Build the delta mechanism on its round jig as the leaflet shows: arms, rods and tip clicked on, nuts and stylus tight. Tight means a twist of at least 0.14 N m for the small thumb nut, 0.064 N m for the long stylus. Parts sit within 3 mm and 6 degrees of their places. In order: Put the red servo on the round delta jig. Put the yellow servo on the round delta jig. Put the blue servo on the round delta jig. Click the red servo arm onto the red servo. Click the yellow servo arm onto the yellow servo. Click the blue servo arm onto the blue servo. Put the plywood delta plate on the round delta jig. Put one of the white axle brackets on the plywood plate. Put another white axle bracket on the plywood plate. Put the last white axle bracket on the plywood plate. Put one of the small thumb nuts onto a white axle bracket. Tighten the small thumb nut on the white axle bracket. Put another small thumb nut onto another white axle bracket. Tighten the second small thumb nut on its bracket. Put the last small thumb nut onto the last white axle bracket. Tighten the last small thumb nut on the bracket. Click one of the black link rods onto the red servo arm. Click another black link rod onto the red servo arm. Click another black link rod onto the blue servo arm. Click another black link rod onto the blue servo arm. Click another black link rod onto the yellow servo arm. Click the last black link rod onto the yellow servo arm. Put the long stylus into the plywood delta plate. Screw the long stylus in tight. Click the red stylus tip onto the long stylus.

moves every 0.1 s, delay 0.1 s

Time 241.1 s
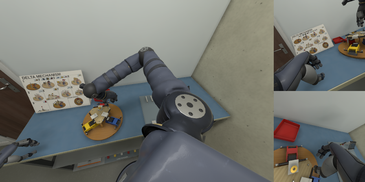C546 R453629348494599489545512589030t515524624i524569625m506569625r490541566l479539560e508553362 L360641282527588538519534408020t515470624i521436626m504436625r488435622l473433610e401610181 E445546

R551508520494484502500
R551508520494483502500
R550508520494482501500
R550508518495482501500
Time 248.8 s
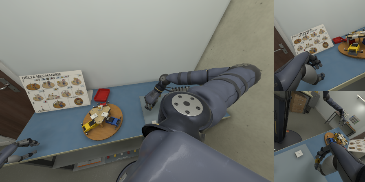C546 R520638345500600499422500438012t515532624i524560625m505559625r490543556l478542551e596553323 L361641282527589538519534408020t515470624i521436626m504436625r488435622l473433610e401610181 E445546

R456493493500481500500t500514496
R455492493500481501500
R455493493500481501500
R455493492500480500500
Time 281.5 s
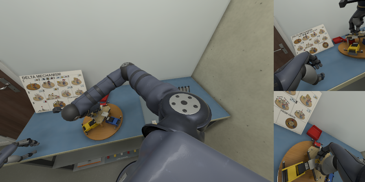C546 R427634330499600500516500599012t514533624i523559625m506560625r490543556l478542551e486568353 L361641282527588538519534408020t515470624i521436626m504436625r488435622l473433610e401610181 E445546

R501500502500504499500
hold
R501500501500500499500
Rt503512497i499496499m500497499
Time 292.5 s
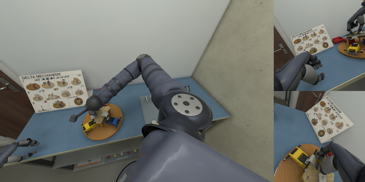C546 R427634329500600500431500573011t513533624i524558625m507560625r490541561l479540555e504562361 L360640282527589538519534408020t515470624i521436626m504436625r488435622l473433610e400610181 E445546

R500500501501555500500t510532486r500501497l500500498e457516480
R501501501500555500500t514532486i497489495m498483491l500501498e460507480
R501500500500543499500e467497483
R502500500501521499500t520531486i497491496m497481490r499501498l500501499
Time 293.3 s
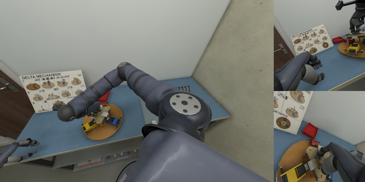C546 R427634330500600501523499597007t506537623i525557625m509560625r490542556l478541551e482567351 L360641282527588538519534408020t515470624i521436626m504436625r488435622l473433610e400610181 E445546

Rt511515496i498491497m502497499r500501500
Rt497499500i500497499m504511506r500499500
Rt497498500i500498499m503513506r500499500
Rt497497500i499500499m503514506
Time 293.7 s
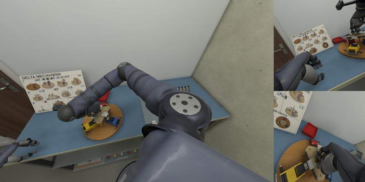C545 R427634329501600501524499597003t509537623i525561626m505548619r490542556l478541551e482567352 L360640282527588538519534408020t515470624i521436626m504436625r488435622l473433610e400610181 E445546

Rt498496500i499501499m503516506
Rt501493500i499503499m503520506r500499502l500499501
Rt505494501i499502499m502522507r500499504l501497503
Rt507496501i498502499m501524507r500499507l500498505
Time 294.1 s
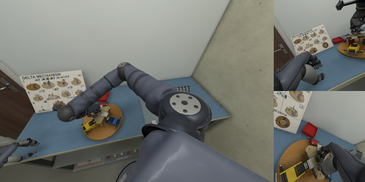C545 R427634329501600501524499597011t506532623i525565626m506551619r490541556l478541551e482567352 L360640282527588538519534408020t515470624i521436626m504436625r488435622l473433610e400610182 E445546

Rt506498501m500522506l500499503
Rt504499500i499500500m499500500r500500504l500500502
Rm499492499r500500502l501500502
Rt502500501m499490499r500500502
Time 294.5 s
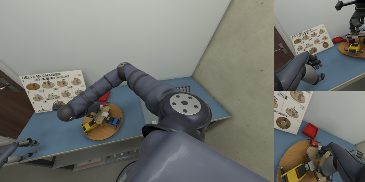C546 R427634329500600501524499597028t513528624i524567625m507576627r490540563l478539555e483567351 L361641282527588538519534408020t515470624i521436626m504436625r488435622l473433610e401610181 E445546

Rt501500500r500500502
Rt501500500l500500502
Rr500500501
Rl500500502
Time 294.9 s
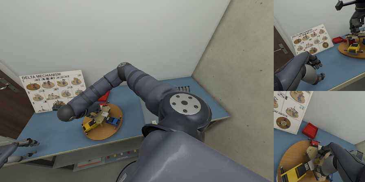C546 R427634330500600501524499597023t515528624i523566625m506566626r490540565l479539558e482567351 L361641282527588538519534408020t515470624i521436626m504436625r488435622l473433610e401610181 E445546

hold
R501499500
hold
hold
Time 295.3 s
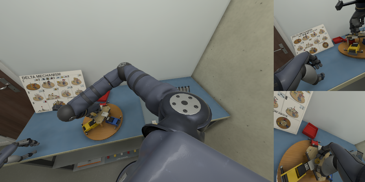C546 R427634330500600501524499597023t515528624i523566625m506566626r490540566l479539559e482567351 L361641282527588538519534408020t515470624i521436626m504436625r488435622l473433610e401610181 E445546

hold
R502489500499499500500t500496500i500503500m500504499e501485503
R507478501498497500500e506474507
R523475506497494501500m500503500e525475516
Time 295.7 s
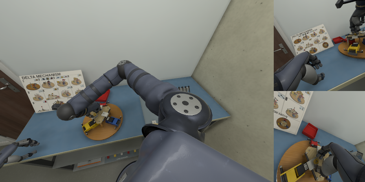C546 R428631330500600500522500597026t515526624i523567625m506567625r490540566l479539559e483565352 L361641282527588538519534408020t515470624i521436626m504436625r488435622l473433610e401610181 E445546

R541481510495490501500
R551491514493489501500
R553500516493488500500
R553505517494488500500
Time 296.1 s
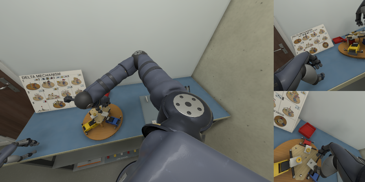C546 R445624334499600492508508599030t515524624i523569625m506569625r490540566l479539559e500556360 L361640282527588538519534408020t515470624i521436626m504436625r488435622l473433610e400610181 E445546

R551507518494487500500
R550508519494487499500
R551508520495487499500
R551508520495486499500
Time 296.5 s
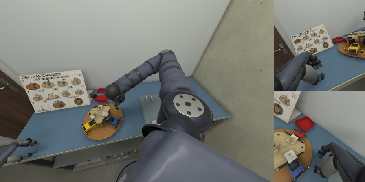C546 R467627342502599483489517598030t515524624i523569625m506569625r490540566l479539559e534556364 L361640282527588538519534408020t515470624i521436626m504436625r488435622l473433610e401610181 E445546

R551508519495485499500
R551508518496485499500
R552508517497485499500
R552508515497484499500
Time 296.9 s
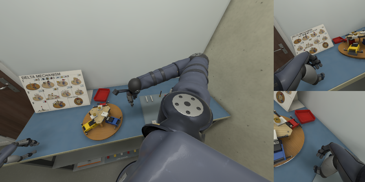C546 R489631350508597478468524592030t515524624i523569625m506569625r490540566l479539559e568556352 L360640282527588538519534408020t515470624i521436626m504436625r488435622l473433610e400610181 E445546

R553508513497483499500
R553508510498483499500
R553508507498483498500e534489455
R553508504499482499500
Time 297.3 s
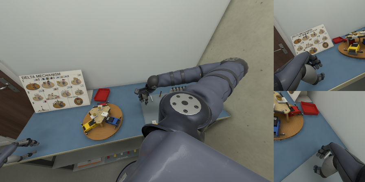C546 R513635355515596476447528580030t515524624i523569625m506569625r490540566l479539559e590552332 L360640282527588538519534408020t515470624i521436626m504436625r488435622l473433610e400610181 E445546

R553508501499481500500
R554508498500481499500e515477465
R552508497501481500500e511478469
R551508495501481501500e507482473
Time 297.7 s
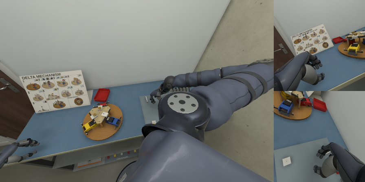C546 R536639355522596481427529562030t515524624i523569625m506569625r490540566l479539559e600544314 L361641282527588538519534408020t515470624i521436626m504436625r488435622l473433610e401610181 E445546

R551508494501481501500e508490471
R551507494501482502500e510504467
R549506493501482503500
R547507492501481504500e507511473
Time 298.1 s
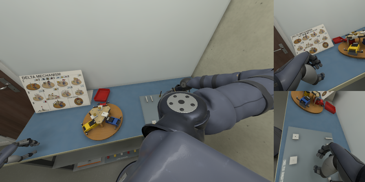C546 R559642353523597488413526541030t515524624i523569625m506569625r490540566l479539559e604540301 L361641282527588538519534408020t515470624i521436626m504436625r488435622l473433610e401610181 E445546

R546507493501481504500e504507481
R545507495501481505500e502506491
R543507496502482506500e502509493
R543508497501482506500e502517496
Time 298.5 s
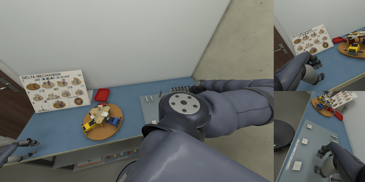C546 R578645351518598496403519516030t515524624i523569625m506569625r490540566l479539559e606545292 L361641282527588538519534408020t515470624i521436626m504436625r488435622l473433610e401610181 E445546

R542509498500482506500
R539510499500483507500
R536512501500484508500
R529514501499486506500
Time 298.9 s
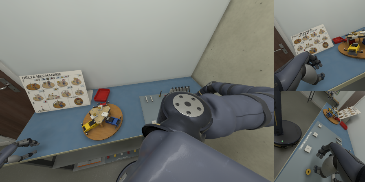C546 R595649350508600500401508491030t515524624i523569625m506569625r490540566l479539559e607554291 L360641282527588538519534408020t515470624i521436626m504436625r488435622l473433610e400610181 E445546

R520513502499489505500
R511510501499492503500
R505507500499495501500
R501504500e499508503
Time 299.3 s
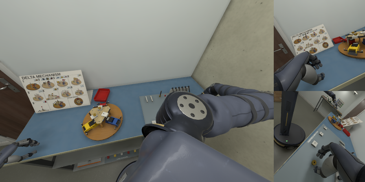C546 R603654350500600500403500476030t515524624i523569625m506569625r490540566l479539559e605564298 L360641282527589538519534408020t515470624i521436626m504436625r488435622l473433610e400610181 E445546

R500501500500500500500
hold
hold
hold
R500509500
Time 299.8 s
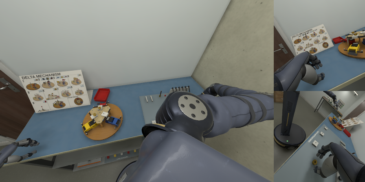C546 R603654351500600500403500475030t515524624i523569625m506569625r490540566l479539559e605566298 L361640282527588538519534408020t515470624i521436626m504436625r488435622l473433610e400610181 E445546

R500516500
R500515500
R500509500
hold
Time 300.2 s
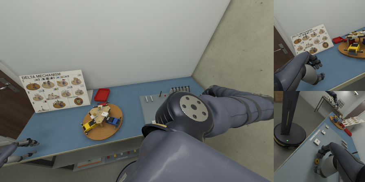C546 R603659351500600500403500475030t515524624i523569625m506569625r490540566l479539559e604569299 L361640282527588538519534408020t515470624i521436626m504436625r488435622l473433610e401610181 E445546

hold
hold
Rt500504501i500497501m500495500
hold
Rt500505500i500496500m500495500
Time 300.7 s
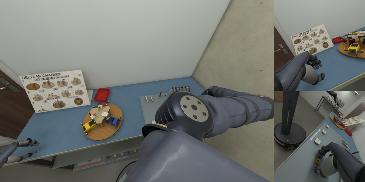C546 R603660351500600500403500475029t515525624i523568625m506569625r490540566l479539559e604570300 L361640282527588538519534408020t515470624i521436626m504436625r488435622l473433610e401610181 E445546

Rt500506500i500494500m500495500
Rt500506500i500494500m500495500
Rt500505500i500495500m500495500
Rt500501500i500494500
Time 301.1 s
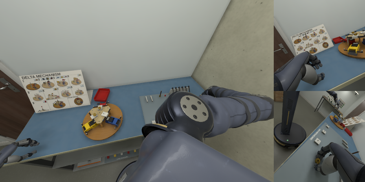C546 R603660351500600500403500475016t515531625i524562626m506562626r490540566l479539559e604570300 L361640282527588538519534408020t515470624i521436626m504436625r488435622l473433610e401610181 E445546

Rt500506498i500497499m500497499
Rt501512496i499495498m500496497r500500497l500501498
Rt502517494i499494497m500494496l501500497
Rr500500497l501501497
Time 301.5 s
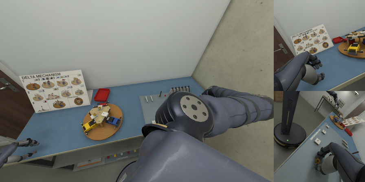C546 R603660351500600500403500475013t515532625i524560626m506560626r490540565l479539559e604570300 L361640282527588538519534408020t515470624i521436626m504436625r488435622l473433610e401610181 E445546

Ri498491497m500493497r500500497l501501498
Rt501514496r500500497l501500498
R500500500l500500498
Rr500500497l500500498
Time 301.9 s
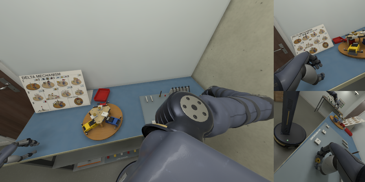C546 R603660351500600500403500475012t515534624i524561626m507560625r490540561l479540556e604570300 L361640282527588538519534408020t515470624i521436626m504436625r488435622l473433610e401610181 E445546

R499494500500499500500
R496483499500496500500t502515495r500501497l500501498
R485474498500492500500
R469471496500487500500e504471495
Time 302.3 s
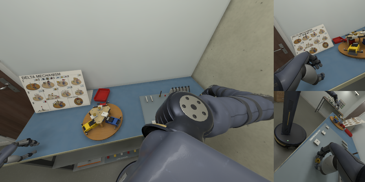C546 R602657350500600500404500473012t515533624i524560626m507560625r490540559l479540553e604567299 L360640282527589538519534408020t515470624i521436626m504436625r488435622l473433610e400610181 E445546

R455474495500484500500m499493498r500501499l500501498
R448480495500483500500
R446486495500483500500
R445490494499483501500r499501499
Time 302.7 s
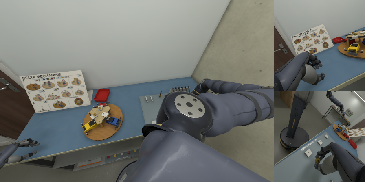C546 R585647349501600500412501452012t515533624i524560626m506560625r490541557l478542551e606557298 L361641282527588538519534408020t515470624i521436626m504436625r488435622l473433610e401610181 E445546

R445491494499483501500
R445491494500483501500
R445491494500483501500
R445492494500483500500
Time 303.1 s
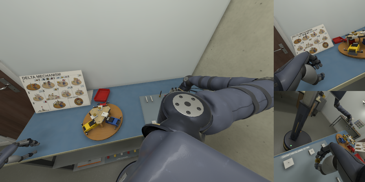C546 R561643346500600500427500431012t515533624i524560626m506560625r490542556l478542551e604554306 L361641282527589538519534408020t515470624i521436626m504436625r488435622l473433610e401610181 E445546

R445492494500483500500
R445492494499483501500
R445491494499483501500
R445491495500483500500
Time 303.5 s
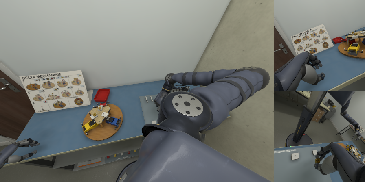C546 R537639343501600500448500415012t515533624i524560626m506560625r490542556l478542551e597554321 L361641282527589538519534408020t515470624i521436626m504436625r488435622l473433610e401610181 E445546

R445492494500483500500
R444492494500483501500
R445491494500483501500
R445491494500483501500
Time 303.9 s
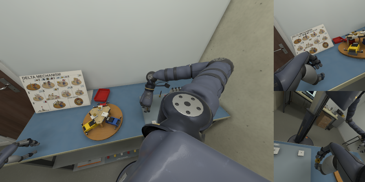C546 R513636341501600500472500404012t515533624i524560626m506560625r490542556l478542551e582555341 L361641282527589538519534408020t515470624i521436626m504436625r488435622l473433610e401610181 E445546

R445491494500483501500
R445492494500483500500
R445492494500483500500
R445491494500483500500e434497522
